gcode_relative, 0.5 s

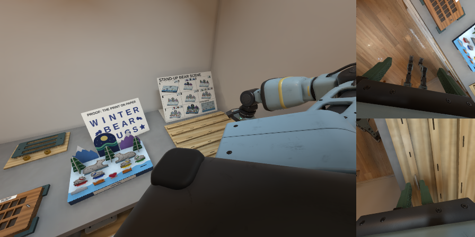R 75 -694 83, 2 1 -100, 78 -63 1, 20. L 493 124 331, 0 0 -100, 0 -100 0, 110. Base. Head -63 34. Camera 115 -79 542, 37 -74 -56, -89 -45 0

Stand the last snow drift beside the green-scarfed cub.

T1 G91 G1 X-9.3 Y-9.8 Z-16.5
